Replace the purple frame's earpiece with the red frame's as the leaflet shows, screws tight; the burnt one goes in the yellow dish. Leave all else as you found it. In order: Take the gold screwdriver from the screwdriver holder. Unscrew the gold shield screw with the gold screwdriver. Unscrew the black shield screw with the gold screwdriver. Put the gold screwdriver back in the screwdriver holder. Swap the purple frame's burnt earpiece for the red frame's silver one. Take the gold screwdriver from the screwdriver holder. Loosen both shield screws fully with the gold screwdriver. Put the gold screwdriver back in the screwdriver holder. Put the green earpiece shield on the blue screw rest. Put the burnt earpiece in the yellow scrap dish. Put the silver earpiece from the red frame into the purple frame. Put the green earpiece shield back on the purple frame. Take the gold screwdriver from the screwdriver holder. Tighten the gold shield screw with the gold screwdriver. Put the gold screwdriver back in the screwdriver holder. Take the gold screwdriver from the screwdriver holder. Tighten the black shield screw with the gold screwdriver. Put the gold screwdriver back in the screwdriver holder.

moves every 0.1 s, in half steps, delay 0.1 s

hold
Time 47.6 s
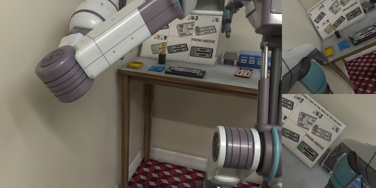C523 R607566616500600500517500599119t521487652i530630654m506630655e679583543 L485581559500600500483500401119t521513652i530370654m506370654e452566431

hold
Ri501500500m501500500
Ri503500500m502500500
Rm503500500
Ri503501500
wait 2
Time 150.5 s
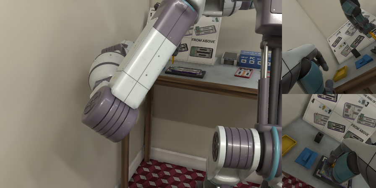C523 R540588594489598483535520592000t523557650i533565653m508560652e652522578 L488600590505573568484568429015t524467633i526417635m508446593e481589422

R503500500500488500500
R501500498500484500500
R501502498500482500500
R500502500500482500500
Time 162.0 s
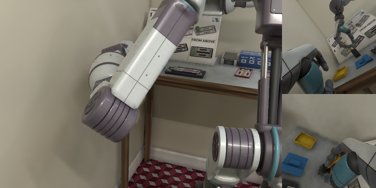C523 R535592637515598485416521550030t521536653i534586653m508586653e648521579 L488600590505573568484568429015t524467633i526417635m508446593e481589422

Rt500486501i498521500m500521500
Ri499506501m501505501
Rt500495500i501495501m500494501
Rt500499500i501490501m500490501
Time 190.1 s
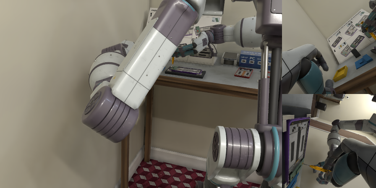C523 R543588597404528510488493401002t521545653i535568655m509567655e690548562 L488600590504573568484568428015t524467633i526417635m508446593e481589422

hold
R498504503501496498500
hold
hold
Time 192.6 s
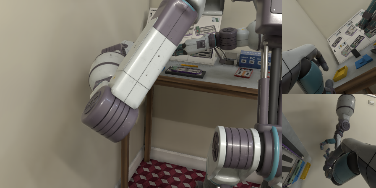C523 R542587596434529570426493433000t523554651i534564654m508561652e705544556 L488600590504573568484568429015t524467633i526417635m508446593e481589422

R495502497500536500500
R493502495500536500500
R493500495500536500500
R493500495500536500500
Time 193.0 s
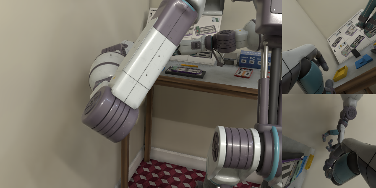C523 R542587596454528584411493454000t523554651i534564654m508561652e700538561 L488600590504573568484568429015t524467633i526417635m508446593e481589422

R493502495501536498500
R493500495501534498500
R492500497500534500500
R491500499500534500500
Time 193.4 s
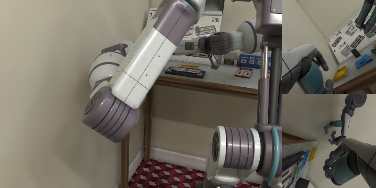C523 R541587596477528593403493478000t523554651i534564654m508561652e691542564 L488600590504573568484568428015t524467633i526417635m508446593e481589422

R491500499500534500500e439542504
R492500497500534500500
R491500499501534498500
R491502499501532498500e435540499
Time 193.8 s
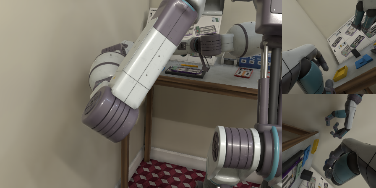C523 R541587596500529596400493502000t523554651i534564654m508561652e679551565 L488600590504573568484568428015t524467633i526417635m508446593e481589422

R491502499502530501500
R493502500502530501500
R493502500500530500500e439534494
R493500500500528500500
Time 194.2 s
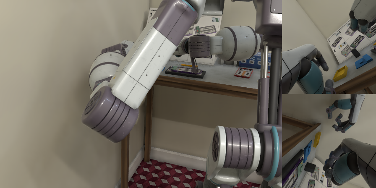C523 R541587596521528593403493524000t523554651i534564654m508561652e667560563 L488600590504573568484568428015t524467633i526417635m508446593e481589422

R491500499501524498500
R496500499501514498500
R498500499500506500500
hold
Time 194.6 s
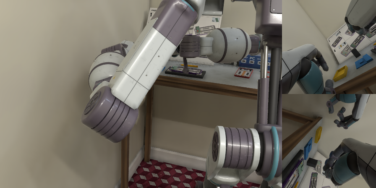C523 R540587596534528590407493537000t523554651i534564654m508561652e657564562 L488600590505573568484568428015t524467633i526417635m508446593e481589422

hold
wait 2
R499500502
R499500502
R499500502
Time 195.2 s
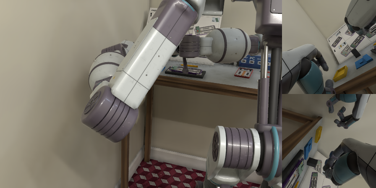C523 R540587596535528589408493538000t523554651i534564654m508561652e657565562 L488600590505573568484568428015t524467633i526417635m508446593e481589422

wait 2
Rm500496498
Rt500507498i499501501m499495497
Rt499483505i500520505m498487480
Rt497459506i496546504m498486460
Rt496447503i491550500m500494450
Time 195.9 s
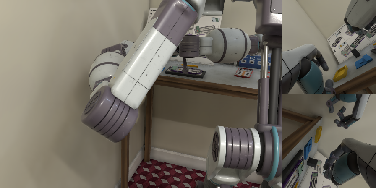C523 R540587596535528589408493538000t523546654i534577658m507552639e656565562 L488600590505573568484568429015t524467633i526417635m508446593e481589422

Rt501457499i492537496m501506464
Rt502472496i493521495m502507482
Rt501483496i495513496
Rt500490497
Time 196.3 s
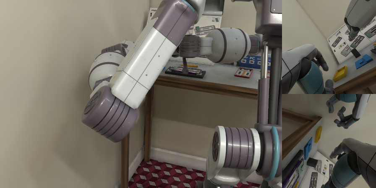C523 R540587596535528589408493538075t522494654i524624655m508554594e656565562 L488600590505573568484568429015t524467633i526417635m508446593e481589422

hold
R502498501t500505501i500497501
R507498505497506505500t500510501i500494501
R510498510495512511500t500512501i500491501
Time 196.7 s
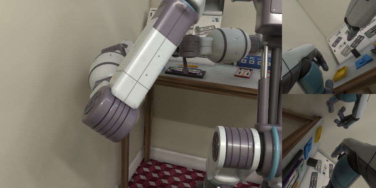C523 R540587596535529589408493538080t522490653i521626654m508554593e657565562 L488600590505573568484568429015t524467633i526417635m508446593e481589422

R512500511492514514500t500511500i500491500
R511500512492514514500t500511500i500491500e499514492
R512498514492514514500t500511500i500490500
R513498516493516517500t500509499i500490500
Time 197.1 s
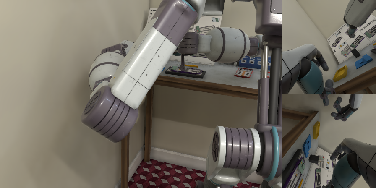C523 R543587598540538583413486548059t522505653i522614655m509554593e656568560 L488600590505573568484568428015t524467633i526417635m508446593e481589422

R516500516493518517500t500510493i500489495
R517498517491518516500t502511484i501489489
R517498517490518518500t502510483i502490485
R519498518492518519500t502506487i503492486
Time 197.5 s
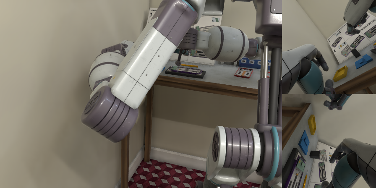C523 R547587602545548575423479560036t523520642i522597646m509554593e656572557 L488600590505573568484568429015t524467633i526417635m508446593e481589422

R519498518491520520500t500506494i502492491e498516489
R519498518491520520500t500508498i502491497
R519498518491520520500t500510499i501494499
R521498519491522520500i500495500
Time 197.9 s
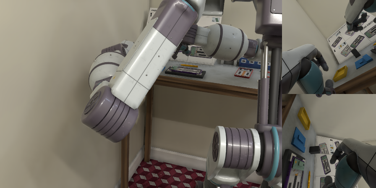C523 R551587605547561564436473572021t524529633i525586635m509554593e656576554 L488600590505573568484568428015t524467633i526417635m508446593e481589422

R520498521489522519500i500495500
R518500520489522519500t500499500
R518500520490520522500t500499500
R521500522490520522500t500501500e496514488
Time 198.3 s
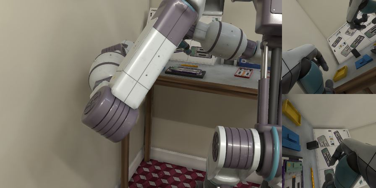C523 R555588609546573550453472584014t524533633i526581635m509554593e654581550 L488600590505573568484568428015t524467633i526417635m508446593e481589422

R524502522490522522500t500501500i500498499m500500499
R524504522491522520500t500499500i500500499m500500499
R522508520491522520500t500501500i500501500m500501500
R521512519491522520500m500500501
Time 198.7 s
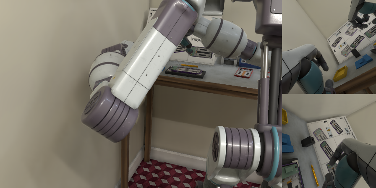C523 R560589613540584537472473592013t524534633i526580635m509554592e653585547 L488600590505573568484568428015t524467633i526417635m508446593e481589422

R521514519490522522500
R519514515490518518500
R510508510496510509500
hold
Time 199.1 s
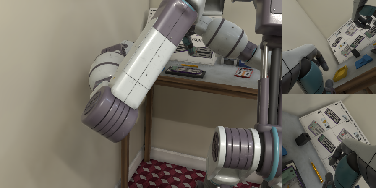C523 R564592616532591525490477597012t524535633i526581635m509554593e651589543 L488600590505573568484568428015t524467633i526417635m508446593e481589422

R500500500
hold
hold
Re504494505
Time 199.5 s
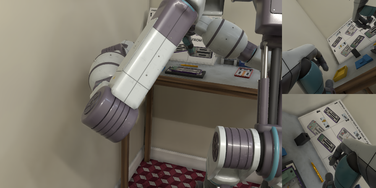C523 R564592616532591525490477597012t524535633i526581635m509554593e651590543 L488600590505573568484568429015t524467633i526417635m508446593e481589422

Re513480519
Re525462534
R500500500e529452542
Re530446545
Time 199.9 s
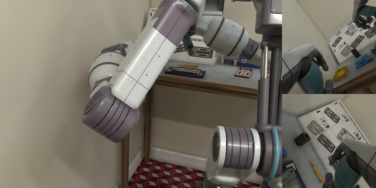C523 R564592616532591526490476597012t524535633i526581635m509554593e654585546 L488600590504573568484568429015t524467633i526417635m508446593e481589422

Re528444544
Re523442543
Re521442539
Re520440538
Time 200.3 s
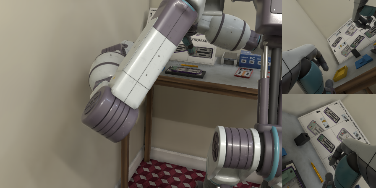C523 R564592616532591526490476597012t524535633i526581635m509554593e660573556 L488600590504573568484568429015t524467633i526417635m508446593e481589422

Re517436539
Re514436536
Re510436534
Re507454522
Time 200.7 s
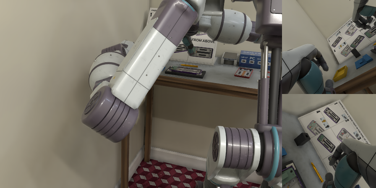C523 R564592616532591526490476597012t524535633i526581635m509554593e664560564 L488600590504573568484568429015t524467633i526417635m508446593e481589422

hold
hold
hold
R505500506495506507500i500499500
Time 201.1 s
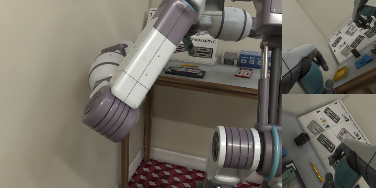C523 R564592616532591525490476597012t524535633i526581635m509554593e664554567 L488600590505573568484568428015t524467633i526417635m508446593e481589422

R511502512492514514500t500504499i500496499m500500498
R516506516490518518500t500501500i500499500m500500499
R519508515490518518500t500504499i500497499m500500498
R519514515491518520500t500499501i500501501m500500501
